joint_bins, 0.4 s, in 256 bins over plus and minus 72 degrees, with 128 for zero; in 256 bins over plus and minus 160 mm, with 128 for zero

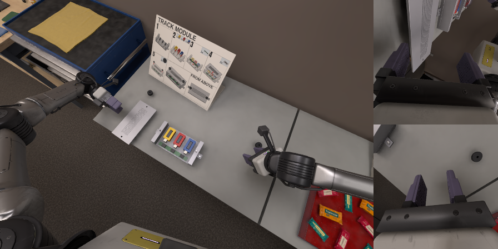R joints 91 60 -119 141 -130 57 49, 361 -202 164, 28 25 -93, 68 -74 1, 40. L joints 54 60 -83 62 -34 91 -33, 451 415 90, -29 -86 -42, -14 -40 91, 90. Torso joints 438. Base. Head 14 69. Camera 214 14 711, 35 9 -93, 25 -97 0

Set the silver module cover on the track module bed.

128 128 128 128 128 128 128 108 124 124 128 126 127 124 125 245 128 128 128 128 128 128
